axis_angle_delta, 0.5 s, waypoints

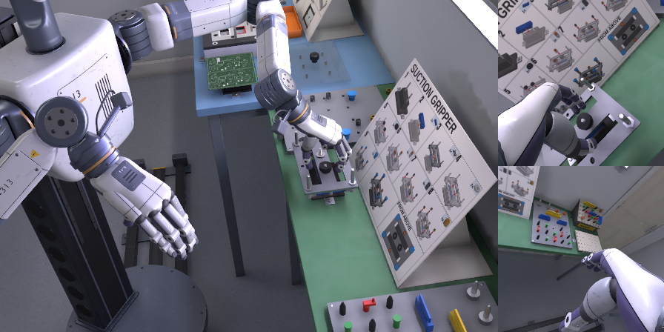R 478 -263 1128, 0 0 -100, 100 0 0, 96, tips 15 -12 123, 21 106 124, 4 106 125, -13 107 122, -28 104 102. L 562 223 900, 0 0 -100, -95 -30 0, 51, tips 15 -11 125, 23 -78 125, 6 -76 125, -10 -40 66, -21 -39 60. Base. Camera 934 -709 1754, -40 65 -64, 89 45 -10

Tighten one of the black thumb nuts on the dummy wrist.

right position: 0.0 0.0 0.0; index: 0.0 0.0 0.0; middle: 0.0 0.0 0.0; ring: 0.0 0.0 0.0
left position: 0.0 -0.1 0.0; rotation: 0.00 0.00 1.00 22.9; gripper: 4.1; thumb: 0.0 -0.9 -0.1; index: 0.0 0.5 0.0; middle: 0.0 0.3 -0.1; ring: 0.0 0.0 -0.1; little: 0.0 0.0 0.0
base: 0.0 0.0 0.0
